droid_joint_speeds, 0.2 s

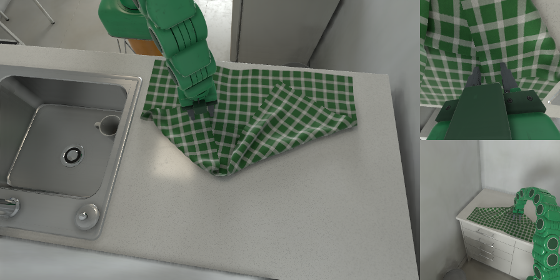R joints 47 12 11 21 -19 20 21, 394 -540 935, 3 0 -100, -95 -31 -2, 45. Camera 491 -854 1564, -9 34 -93, 99 13 -5

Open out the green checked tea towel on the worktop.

[0.02, 0.01, 0.00, 0.02, -0.01, -0.04, 0.01, 0.52]
